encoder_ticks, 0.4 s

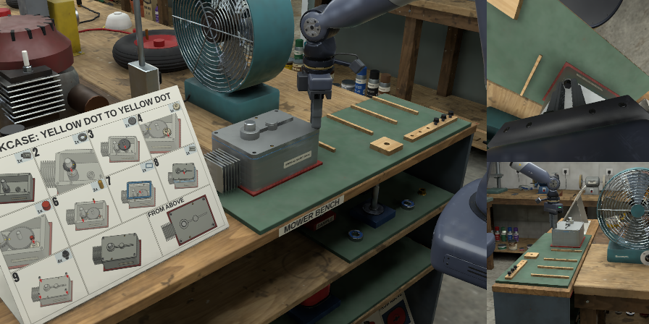R joints 0 33 87 0 60 144, 506 2 127, -1 -1 -100, -59 80 0, 15. Torso joints 528. Base. Camera -48 1046 653, 52 -71 -48, -81 -59 0
2045,2421,3042,2044,2735,3686,15,528,0,0,2048

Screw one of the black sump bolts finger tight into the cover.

2044,2421,3042,2042,2735,3624,27,528,0,0,2048
